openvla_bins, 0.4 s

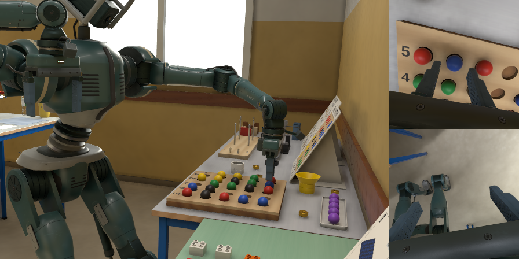R -318 -47 958, -4 98 17, -59 12 -80, 110. L 240 144 1344, -4 98 17, -28 16 -95, 43. Base. Camera 431, 4 -98 -17

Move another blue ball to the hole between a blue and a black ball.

128 128 128 128 128 128 255 127 150 131 128 128 128 101 128 128 128
